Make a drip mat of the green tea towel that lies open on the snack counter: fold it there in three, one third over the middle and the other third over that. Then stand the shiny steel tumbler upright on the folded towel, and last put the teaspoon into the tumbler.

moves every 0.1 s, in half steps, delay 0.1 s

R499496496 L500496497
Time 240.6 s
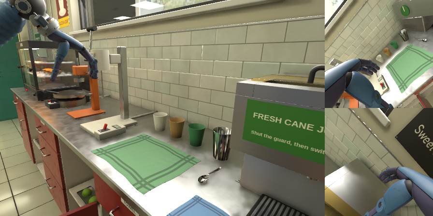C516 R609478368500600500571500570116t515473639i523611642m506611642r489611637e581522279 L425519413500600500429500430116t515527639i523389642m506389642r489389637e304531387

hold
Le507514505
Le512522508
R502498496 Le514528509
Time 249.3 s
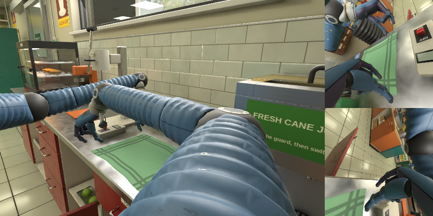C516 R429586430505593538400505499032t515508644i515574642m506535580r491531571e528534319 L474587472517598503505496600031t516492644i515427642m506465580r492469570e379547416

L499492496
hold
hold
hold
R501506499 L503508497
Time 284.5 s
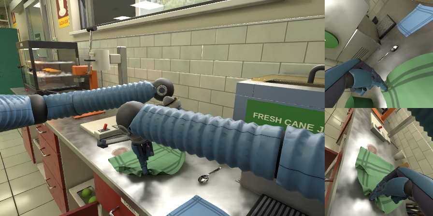C516 R487591389520598500487503599000t516531645i516546641m506537574r491536558e574533286 L522586418500599516408494540000t516465644i515450641m507463571r491464558e381549416

R490458512503464497500t501522497i503481490
R491472508501478499500t500520498i502482491m500500496
Rt500518498i502484492
Rm500500496
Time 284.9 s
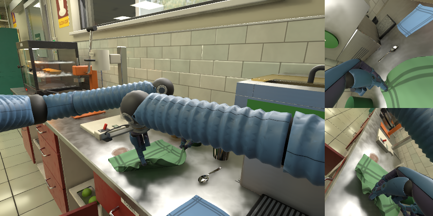C516 R485586392521598504470502595000t516532644i524545642m506537572r491536557e575530285 L522586418500599516408494540000t516465644i515450641m507463571r491464558e381549416

hold
Ri501483492m501500496
Rt503519498r500500501
R500496497
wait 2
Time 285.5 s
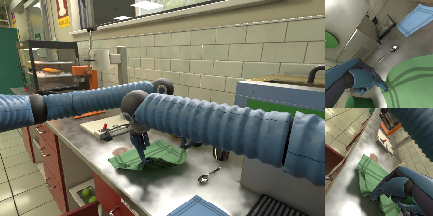C516 R485586392521598504470502596000t513531644i515546642m506537572r491536558e575530285 L522586418500599516408494540000t516465644i515450641m507463571r491464558e381549416

hold
hold
hold
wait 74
R490480507501484499500 L485480511499516501500
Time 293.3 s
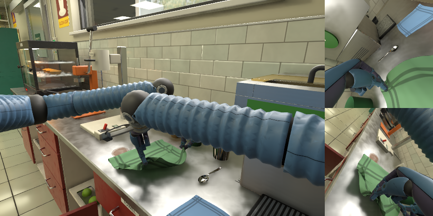C516 R485586392521598504471502596000t514531644i515546642m506537571r491536558e575530285 L522586418500599516408494540000t516465644i515450641m507463571r491464558e381549416

R479466519501468499500 L471466524499532501500
R472462528503462497500 L462462535499538501500t501479497i503518492e489482502
R466470531503462497500t503523497i504479489 L459470541499540501500t501475496i504522490
R463480534503462497500t503528497i504476487 L457478545499540501500t502470494i505525487
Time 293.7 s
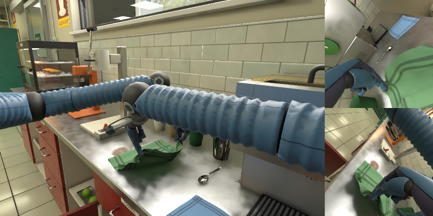C516 R480579398521597511447502585000t514531644i515546642m506537571r491536558e572526289 L514579425504599515422493562000t516465644i515451642m507463571r491464558e378546416

R463490534503460497500t503532495i505473484 L458490546497538503500t502466493i505528484
R465498532503460497500t504536494i506470482e472506528 L461498546497538503500t502462492i506531482
R468506530504462499500t504540492i506466479e470508530 L461506544498538504500t503458490i507534479
R468516524503462500500t505542491i507465477e470522527 L466516539500538503500
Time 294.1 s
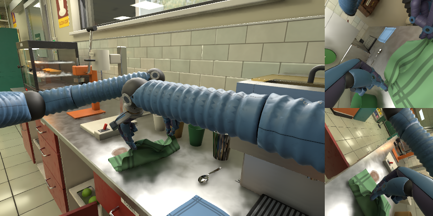C516 R472580406519596518425502566000t514532644i516545642m506537571r491536558e567526294 L506580436506599512443494582000t516464644i515451641m507463571r491464558e378546416

R471524518503462497500t504542491 L470524535500538503500m500500496
R475528514503462497500 L477528529499538501500t502462491i506531482
R481534509503462497500 L485532522497538503500t502469494i505526486
R487532504503462497500 L491532517498538504500t501470494i504525487
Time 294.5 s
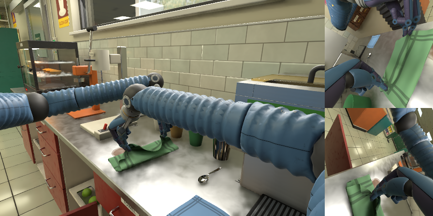C516 R466586410515596525410503543000t513532644i515545642m506537571r491536558e562533298 L501586442509599508468495595000t516464644i515451641m506463570r491464558e382548416

R489530499503462497500 L495530513500538503500t502469494i505526486
R492528497503462497500t505539492i507468479 L500526508500538503500t501473495i504523488e540504499
R493524493501464499500t504530495i505474485r500501499 L503522506500534503500t500474496i503522489m500500497e544500501
R497512494501478499500t503521497i504481490r500501498 L503510503500522503500t500479497i503518492r500499499
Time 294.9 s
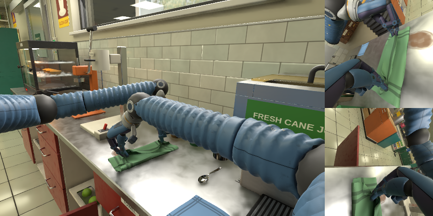C516 R464593410509595530401504517000t513532644i515545642m506537571r491536558e560540298 L500593445509599505495496600000t516465644i515451642m506463569r491464558e389549416

R499502496t502519498i503482491r500500499 Lt500481497i502516492
Rm501500496
L499496496i502517492m501500497r500500501
Rt501520498r500500501
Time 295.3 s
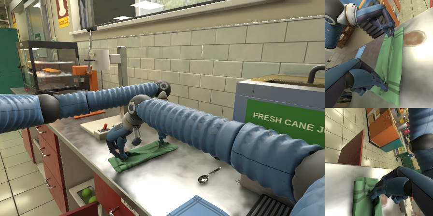C516 R464594410508595530401504513000t516532644i520546643m507538570r491536557e560541299 L500594445508600504499496600000t516465644i514450642m506462568r491463557e390549416

hold
hold
R501498499 L503496497
hold
R500496497 L500496497
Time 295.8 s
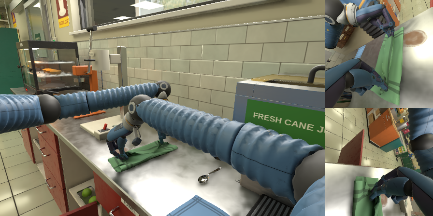C516 R464594410508595530401504514000t516532644i520546643m507538570r491536557e560541298 L501594445508600504498496600000t517465644i516450642m507463568r491463558e391549416

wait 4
R500494497t500516499i498485492m500499498r500499501 L500494497t499485499i501514494m500501499r500501501
R500492497t499505500i497496496m500499502r500498505 L500492497t499497500i500503497m500501502r500503505
R500490497t499493501i496510499m500497506r500494509 L500488497t499509501i500492500m500502506r500505509
R499490496t500490501i497515500m500499506r500496509 L500488497t499513500i500489500m500502510r500502508
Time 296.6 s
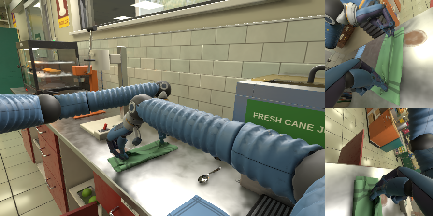C516 R464593410508595530401504514000t515532644i518547642m506537571r491535561e560541299 L501593445508600504498496600000t516465644i515449641m507463569r491466561e390549416

R499488496t499489500i498516500r500498508 L500488497t498515500i500488501m500502509r500501507
R500486497t498494500i498508501m500500503 L499486496t498508500i500494501r500501505
R500480497i499501500m500500503 L499482496t498503500i500499500m500501504r500501503
R500474497 L500476497i500501500m500500503
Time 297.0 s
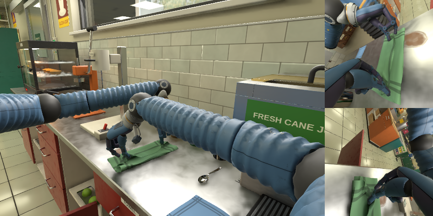C516 R464591410508595530401504514012t516522645i515563642m506535576r491531570e560540299 L501591445508600504498496600011t516478645i515438642m506466577r491469570e390548416

R504464496t499500500m501500503e498484504 L502468496
R510460493500502500500e501478504 L500464492
R517470492500512500500 L502470479500498500500t499500500
R523484490503524500500m500500503 L506478465500494500500
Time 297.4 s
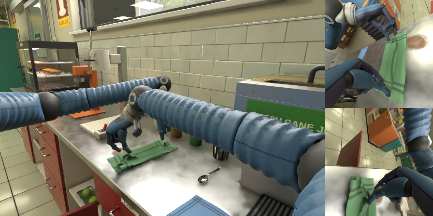C516 R466585410509595530401504515011t517522645i515561642m506534576r491531570e562535298 L501586444508600504498496600011t516478645i515439642m506467578r491469570e390546416

R532492487504532499500 L509486454500492500500m500499503
R536496486504536499500t498500499m500500504 L510492445500492500500
R542498486501538499500 L511498444500492500500e490506498
R539498486501536499500t498500499 L510498445499494499500
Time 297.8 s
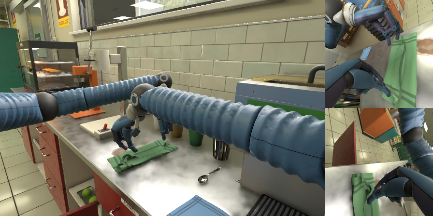C516 R473584408516594529408504538011t517522645i515561642m506534578r491531570e568530293 L503584435508600505493495600011t516478645i515439642m506466579r491469570e387547416

R533496489503530500500m500500503 L508496455499494499500
R524498491503522500500e507490493 L506498465
R515498492501512499500e503494497 L504496480500498500500t499500499
Rt499498499
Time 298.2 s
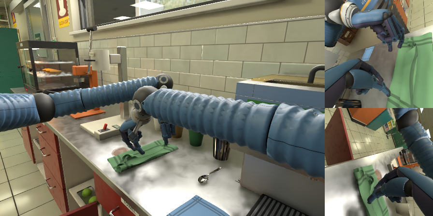C516 R480584406522594526417504556009t516524644i515561642m506534579r491531570e571527290 L504584426508600505489496599011t516478645i515439642m506466579r491469570e386548416

hold
Rm500500503 Lm500500502
hold
R500496497
R499500499t499503498i500496500
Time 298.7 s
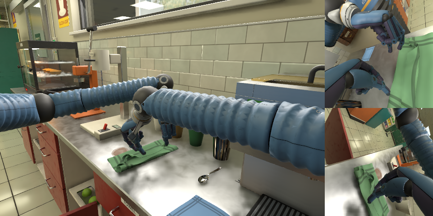C516 R480584406523594526418504557009t517524644i515561642m506534580r491531570e571528290 L504584426508600505489496599008t517476644i515439642m506466579r491469570e386548416

R494508500501504499500t499504498i500495500m500501502
R490516501503508497500i500494500
R487524504504510496500t498500498i500498499
R490526504504508499500t498496499i500497500
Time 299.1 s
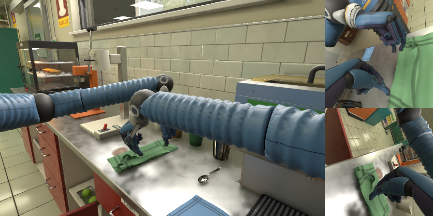C516 R479588407525593527420504560000t517533644i515556642m506535581r491531570e569529292 L504584426508600505489496599008t517476644i515439642m506466580r491469570e386548416

R494526500503504500500 Lm500500502
R497522500501502499500
R494516505
R491508514
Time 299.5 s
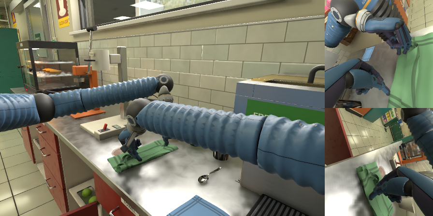C516 R477593408526593527422504562000t517533644i515555643m506535582r491531570e568533293 L505584426508600505489496599008t517476644i515439642m506466580r491469570e386548416

R489502521t498496499e479504519
R489498521m500499500e478502520
R490494522t498496500e476500522
R490496522e476504522
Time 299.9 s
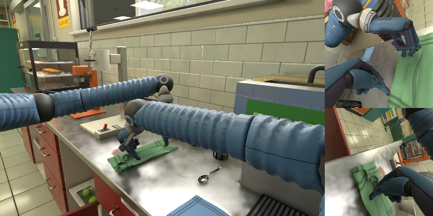C516 R475594413527593527422504562000t517532644i515555643m506535582r491531570e564533296 L504584426508600505489496599008t517476644i515439642m506466580r491469570e386548416

R493496525m500500499e475502523 Lt499503498
R495496527
R497492530
R500494530
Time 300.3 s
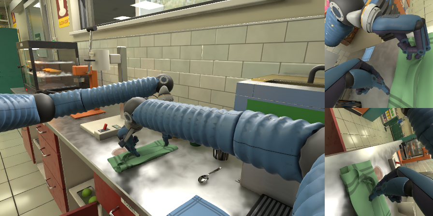C516 R474594420527593527422504562000t516530644i515554643m506534581r491531570e560532300 L505584426508600505489496599006t517473644i515439642m506466580r491469570e386548416

R504494529
R509492527
R513490526
R513490523
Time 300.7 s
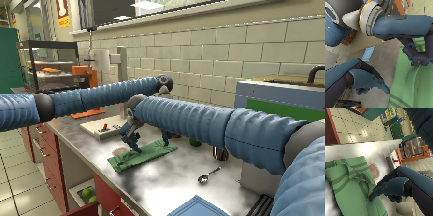C516 R476593426526593527422504562000t516530644i515554643m506534581r491531570e557533303 L504584426508600505489496599006t517473644i515439642m506466580r491469570e386548416

R511492517
R507494510
hold
hold
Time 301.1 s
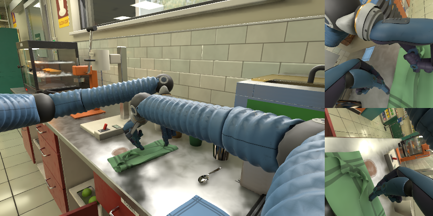C516 R477593429526593527422504562000t516530644i515554643m506534581r491531570e556533303 L504584426508600505489496599006t517473644i515439642m506466580r491469570e386548416

hold
hold
R500488497t499500500i500499500 L500498503500490500500t499499498i500501500
R500482497 L502500509501482501500t499497498i500504500
R503476492500502500500 L502502514503474500500t498498498
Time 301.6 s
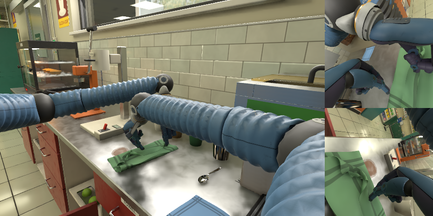C516 R477591429526593527422504562000t516530644i515554643m506534581r491531570e556532303 L505584427508600505484496599003t517470644i515439642m506466581r491469570e385548416

R506476486501504501500 L503504519503466500500t498502499i500505500m500500501
R515482478503510503500e515492489 L503506521503464500500i500505500
R523492468503516503500 L506506522503464500500i499505500
R528498466503522503500 L505504520503464500500
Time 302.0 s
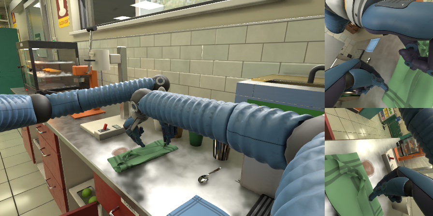C516 R480588426527593527425502566000t516530644i515554643m506534581r491531570e560530300 L505586432505599509461494592000t517467644i516444642m506465581r491469570e382549416

R524500467503520503500 L505504520503464500500e486498499
R517504477503514503500 L503504519503464500500i500501500
R509510486 L502504514503466500500
R505514493 L502512509503480500500t498503500
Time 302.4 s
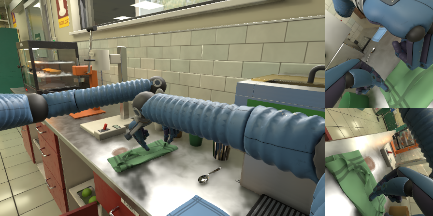C516 R484589421528593525434499575000t516530644i515554643m506534581r491531570e564531296 L506588437501599511438492578000t517467644i515446642m506465581r491469570e378548416

R502514496 L501518507501492499500
R500516497 L501522501t498503500i500501500
R500516497 L500522497
R500510497 L500518497
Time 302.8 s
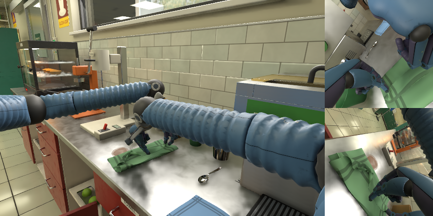C516 R485594421528593525434500575000t516530644i515554643m506534581r491531570e564534296 L506593438501599512433492574000t517469644i515447643m506466581r491469570e378550415

R500506497 L500512497
Lm501500500
Lm501500499
Lt498501500
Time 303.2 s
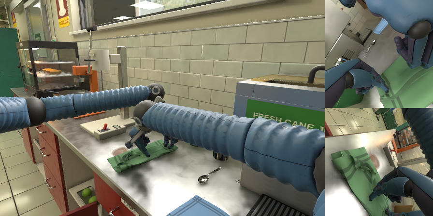C516 R485595421528593525434500575000t516530644i515554643m506534581r491531570e564535296 L506595438501599512433492574000t516469644i515447643m506466581r491469570e378551415

hold
Rt499498500i500501500 Lt498503500i500499500
R499498499t499494500i500504499 L497498500t497507500i500495499
R496498501t499491500i500508499 L496498501t497512500i500490499
R496496501t498488500i499511500 L496496501t497516500i500486500
R496496501t498484500i499511501 L496496501t497520499i500483500
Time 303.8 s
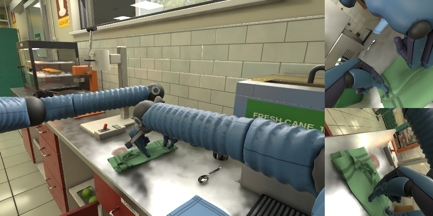C516 R484596421528593525434500575006t516526644i515559642m506534581r491531570e563535297 L506595439501599512433492574006t516475644i515441641m507467581r491469570e377551415

R496496501t498481499i499511500 L497496503t497522499i500482500
R494496503t499481498i500511500 L496498504t497523497i500482499
R496496501t499481497i501511500 L494496503t498518497i500482499m500498500
R496496501t499489498i500511500 L494496503t500507499i500483499m500499499
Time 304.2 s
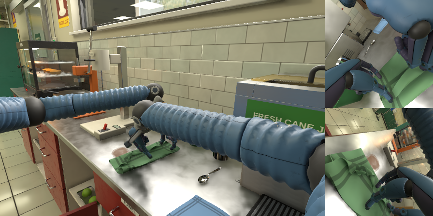C516 R483596422528593525434500575033t515506644i515573642m506534581r491531570e562535297 L505595440501599512433492574040t514499643i515420641m506466581r491469570e377551415

R496496501t500492499i500511500 L496496501499500499500t501502499i500484499
R494496503t500494499i500511500 L496498501t501504499i500486499
R494496503t500494499i500509500 L494498503t500505499i500489500
R496496501 L494496503499502499500i500494501
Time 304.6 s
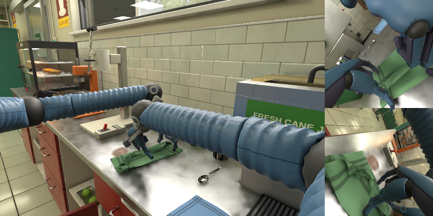C516 R482596423528593525434500575051t515495642i515587642m506535581r491531570e561535298 L504596441502599511433493574055t515504642i515401639m506466580r491469570e376551415

R496496501 L496496501i500499501
R496496501 L496496501t500501500i500504502
R496496501 L497496503500500500500i500507502
R497496503 L496496504i500508501
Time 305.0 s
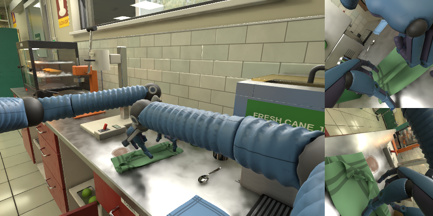C516 R481596424528593525434500575056t515492641i515591642m506535581r491531570e560535299 L503595442503599510434495575059t515506645i515398641m506466580r491469570e375551414

R496496501 L494498503500500500500t500501498i500508501
R496496501 L494498503t500503499i500507500
R494496503 L496498501500500500500t500500501i500506501
R494496503 L496498501i500505501e503500500
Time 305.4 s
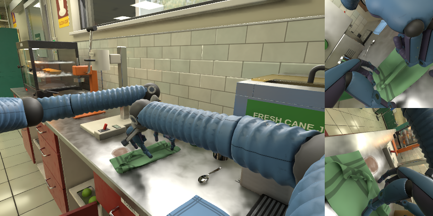C516 R481596425528593525434500575056t515492641i515591642m506535581r491531570e559536300 L502595443503600509434495575060t514511644i515407642m506466580r491469570e375551414

R496496501 L497496503500500500500t501497498i501504500e500496500
R496496501 L496498504
R496496501 L496498501500500500500
R497496503 L496496501
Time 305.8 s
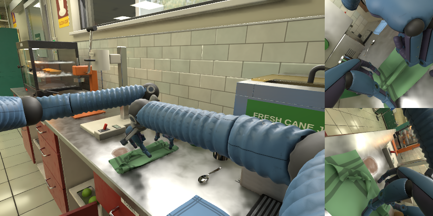C516 R479596426528593525434500575056t515492641i515591642m506535581r491531570e558536301 L501595444504600509434496575055t515508641i515411642m506466580r491469570e374550414

R497496503e487496512 L496496501500500500500
R496496501 L496496504i500500501
R496496501 L496496501i499499501
R497496500 L496496501
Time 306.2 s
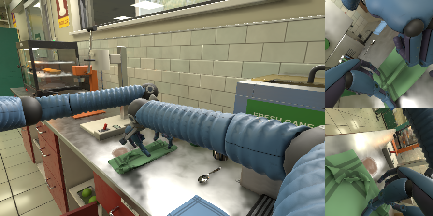C516 R479596427528593525434500575056t515492641i515591642m506535581r491531570e557535302 L500595445504600508434497575055t515508641i516411642m506466580r491469570e373550414

hold
R499496499
hold
Li500500499
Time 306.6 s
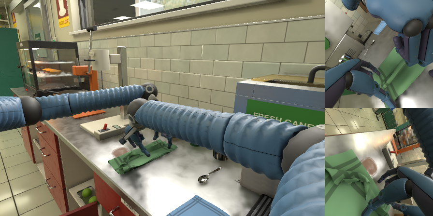C516 R478596428528593525434500575056t515492641i515591642m506535581r491531570e557535302 L500595446504600508434497575055t515508641i515410643m506466580r491469570e373550414

hold
hold
R500486497t500502500i500498500 L500492497t500497500i501502500
R500474497t500505501i500495500 L500486497t500494501i501506500
R500462494t500508501i500491500 L500480497t499491502i500509501
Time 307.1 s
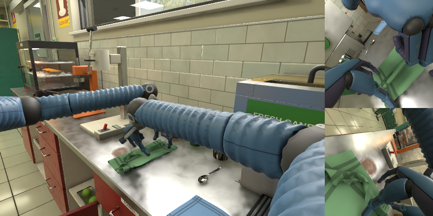C516 R478594428528593525434500575053t515494641i515589642m506535581r491531570e557533302 L500595446504600508434496575051t515505642i515412642m506466580r491469570e373550415

R499458493t500510502i500490500 L500476497t500491501i500510500
R494460487499494499500t500511502i500489500 L500474497t500490501i500511500
R485468478499488499500t500511501i500489500 L500474497t500489501i500511500
R480478469497482500500t500507501i500493500 L500476497t500499500i500501500
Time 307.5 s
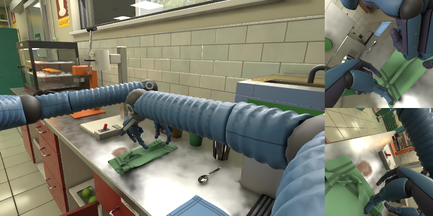C516 R477586426527593526431501572034t515506644i515576642m506535580r491531570e558530302 L500590446504600508434496575032t516493644i515425642m506465580r491469570e373549415

R475488461497476500500i500496499m500499498r500500499 L500476497t499495501i500504500m500501498r500500498
R471494456497472500500i500499500m500499500r500500501e506500495 L501476499500502500500t499498500i500502500m500501501r501500500
R468494456497470500500t499504500i500497500 L504476499500506500500t499495500i500505500r500500501
R469494458494472500500r500500501 L510480502500510500500t499496500i500503500r500500501
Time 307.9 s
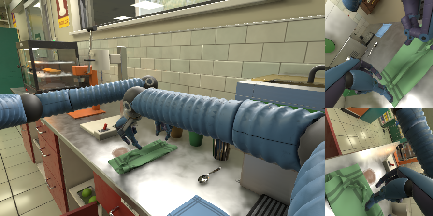C516 R471585418523593529418502557029t515509644i515571642m506535580r491531571e561528299 L500586446504600508435496576028t516490644i515429642m506465580r492469570e375547415

R471496456494474500500t499504500 L514488503500514500500t499497500i500503499m500501500
R478494464497478500500i500497499m501499499r500500499 L513492505501514501500t499496500i500504499m501501497r500499497
R483494472497482500500t499504500i500496499m501499497r500500496 L508492503501510501500t499500500i500499500m500501500r500500501
R489496483t499500500i500501500m500499500r500500499 L506494500501506499500t499496501i500503500m500501499r500500499
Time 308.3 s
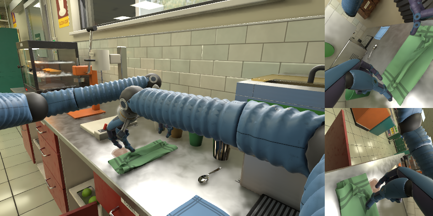C516 R465585410518594530410504543024t516512644i515567641m506536580r491531570e562530298 L503585447505600508442496582024t516487644i515433641m506464579r491468569e380547416

Rt499504501i500498500m500499499r500500499 Lt499499500i500499501m500501501r500501502
R497496497500500500500t499501500i500502501m500499501r500500502
Lr500500501
R500496497m500499501 Li500499500
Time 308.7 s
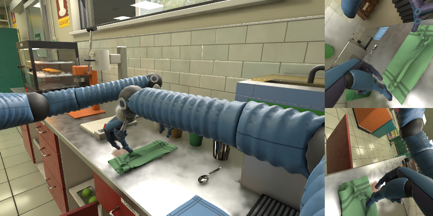C516 R464585410518594530409504541025t516513644i515568642m506536580r491531570e562530298 L503585448505600508443496582025t516488644i515432642m506464580r491469571e380547416

Ri500501500
R503498497499496501500t499503500i500497500
R506502497498488504500t499505500i500495500
R510506496497480506500e500526497
R514510495495474507500t499505500i500495500e499532499
